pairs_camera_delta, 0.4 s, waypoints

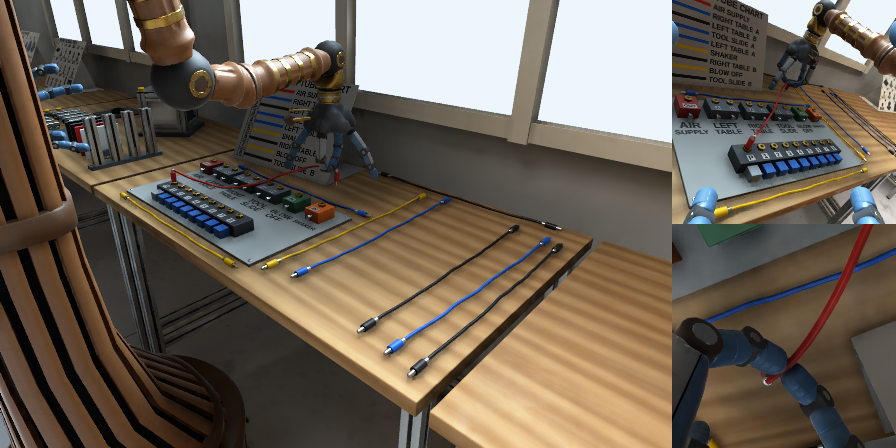R -16 -145 1262, 0 90 44, 35 -41 84, 2, tips 0 -10 164, 121 0 174, 0 11 165, -121 0 174. L -663 -279 1169, 98 -10 17, 4 -71 -70, 195, tips 0 110 179, 110 0 179, 0 -109 179, -109 0 179. Camera 505, 0 -90 -44

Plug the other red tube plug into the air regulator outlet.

R: position x=+0 y=+0 z=+0 grip=-2 thumb thumb_x=+0 thumb_y=+5 thumb_z=-4 index index_x=+1 index_y=+0 index_z=+0 middle middle_x=+0 middle_y=-9 middle_z=-6 ring ring_x=+0 ring_y=+0 ring_z=+0 | L: position x=+0 y=+0 z=+0 thumb thumb_x=+0 thumb_y=+1 thumb_z=+0 index index_x=+0 index_y=+0 index_z=+0 middle middle_x=+0 middle_y=+0 middle_z=+0 ring ring_x=-1 ring_y=+0 ring_z=+0
